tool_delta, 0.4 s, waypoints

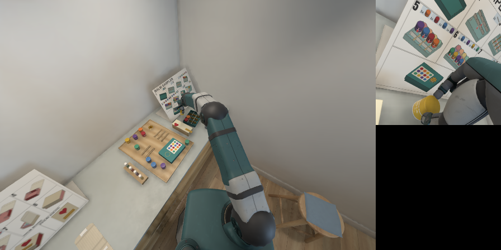R -47 705 718, 6 100 2, -39 0 92, 15, tips 16 26 124, 15 69 125, 7 44 64. Base. Head 9 51. Camera 815, 0 78 63, 100 0 0

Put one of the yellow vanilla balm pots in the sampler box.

R428509521501500510486t500505499i501494499m500500500 B500500500
